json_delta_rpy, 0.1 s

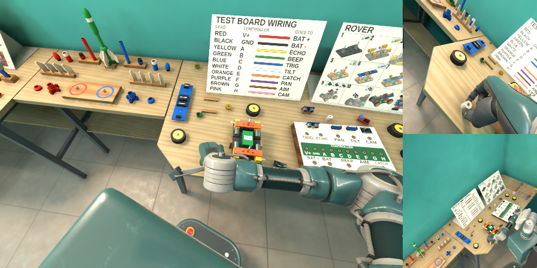R 325 130 781, 0 0 -100, 82 57 0, 3, tips 15 33 124, 16 59 126, 7 44 70, -10 40 62, -21 40 56. Base. Head 28 58. Camera 113 31 1354, 46 25 -85, 48 -88 0

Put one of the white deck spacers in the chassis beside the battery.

{"arm": {"grip": 0.00}}
